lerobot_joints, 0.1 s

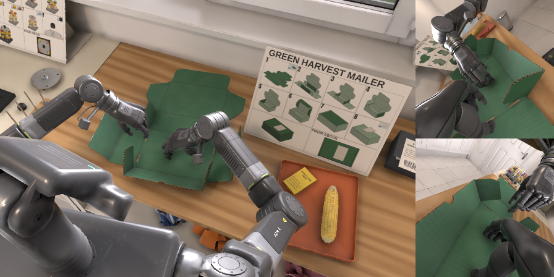R joints 49 21 -54 85 72 -70 -43, 463 -3 777, 1 1 -100, 3 100 1, 70, tips 14 4 124, 21 89 125, 4 90 125, -12 90 122, -27 92 108. L joints 55 39 -53 88 89 -73 -58, 492 149 830, 8 0 -100, 1 100 0, 20, tips 15 -22 125, 15 -72 125, 6 -43 74, -10 -40 65, -21 -39 58. Torso joints 268. Base. Camera -73 -234 1728, 55 14 -83, 21 -98 -3
{"right_j1.pos": 49.1, "right_j2.pos": 20.5, "right_j3.pos": -54.4, "right_j4.pos": 85.0, "right_j5.pos": 71.6, "right_j6.pos": -70.4, "right_j7.pos": -43.0, "right_grip.pos": 73, "right_thumb_x.pos": 14.3, "right_thumb_y.pos": 4.0, "right_thumb_z.pos": 124.3, "right_index_x.pos": 21.2, "right_index_y.pos": 89.3, "right_index_z.pos": 125.3, "right_middle_x.pos": 4.4, "right_middle_y.pos": 89.7, "right_middle_z.pos": 125.1, "right_ring_x.pos": -12.4, "right_ring_y.pos": 89.9, "right_ring_z.pos": 122.0, "right_little_x.pos": -27.4, "right_little_y.pos": 91.5, "right_little_z.pos": 108.4, "left_j1.pos": 55.5, "left_j2.pos": 39.4, "left_j3.pos": -53.4, "left_j4.pos": 87.8, "left_j5.pos": 88.8, "left_j6.pos": -73.0, "left_j7.pos": -57.6, "left_grip.pos": 21, "left_thumb_x.pos": 15.0, "left_thumb_y.pos": -22.0, "left_thumb_z.pos": 124.6, "left_index_x.pos": 15.2, "left_index_y.pos": -72.0, "left_index_z.pos": 125.3, "left_middle_x.pos": 6.4, "left_middle_y.pos": -43.0, "left_middle_z.pos": 73.8, "left_ring_x.pos": -9.7, "left_ring_y.pos": -39.9, "left_ring_z.pos": 65.4, "left_little_x.pos": -21.3, "left_little_y.pos": -39.4, "left_little_z.pos": 57.8, "t1.pos": 268.0, "forward.pos": 0.0, "left.pos": 0.0, "turn_left.pos": 0.0}

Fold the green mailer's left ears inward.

{"right_j1.pos": 48.5, "right_j2.pos": 20.5, "right_j3.pos": -54.8, "right_j4.pos": 83.8, "right_j5.pos": 71.7, "right_j6.pos": -70.2, "right_j7.pos": -44.5, "right_grip.pos": 75, "right_thumb_x.pos": 9.4, "right_thumb_y.pos": 3.4, "right_thumb_z.pos": 124.4, "right_index_x.pos": 21.4, "right_index_y.pos": 89.1, "right_index_z.pos": 125.4, "right_middle_x.pos": 5.5, "right_middle_y.pos": 89.7, "right_middle_z.pos": 126.1, "right_ring_x.pos": -12.4, "right_ring_y.pos": 90.0, "right_ring_z.pos": 122.0, "right_little_x.pos": -27.4, "right_little_y.pos": 91.5, "right_little_z.pos": 108.5, "left_j1.pos": 58.0, "left_j2.pos": 35.8, "left_j3.pos": -52.6, "left_j4.pos": 80.6, "left_j5.pos": 87.0, "left_j6.pos": -71.2, "left_j7.pos": -63.9, "left_grip.pos": 21, "left_thumb_x.pos": 14.8, "left_thumb_y.pos": -22.0, "left_thumb_z.pos": 124.8, "left_index_x.pos": 14.9, "left_index_y.pos": -71.9, "left_index_z.pos": 125.3, "left_middle_x.pos": 6.3, "left_middle_y.pos": -43.2, "left_middle_z.pos": 74.7, "left_ring_x.pos": -9.8, "left_ring_y.pos": -40.0, "left_ring_z.pos": 65.4, "left_little_x.pos": -21.5, "left_little_y.pos": -39.5, "left_little_z.pos": 59.3, "t1.pos": 267.5, "forward.pos": 0.0, "left.pos": 0.1, "turn_left.pos": 0.0}
